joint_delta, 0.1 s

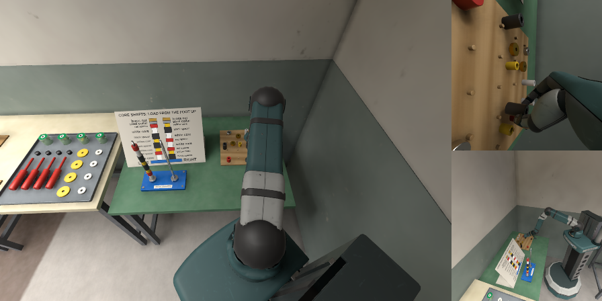R joints 43 66 98 -37 -54, 504 -437 783, -3 -64 -77, 100 -4 0, 8, tips 15 31 125, 16 64 125, 6 44 70. Torso joints 700. Base. Head -36 52. Camera 2 128 1645, 50 -36 -78, -58 -81 0

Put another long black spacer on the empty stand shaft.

R481429570501500492t501508498i501493498m500500497 B500500500
